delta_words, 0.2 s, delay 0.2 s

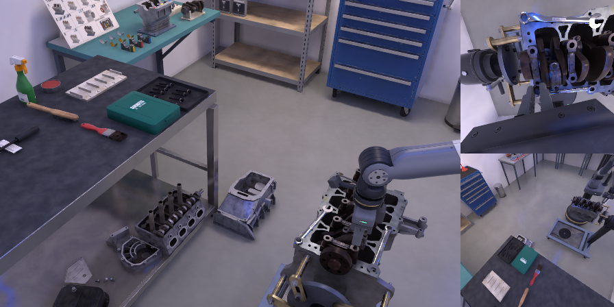R 328 826 774, 0 100 0, 33 0 94, 13. Base. Camera 1864, 1 60 80, 100 -2 0

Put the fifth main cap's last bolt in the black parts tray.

R up 31 near 1 tipaway 0 close 13 B500500500
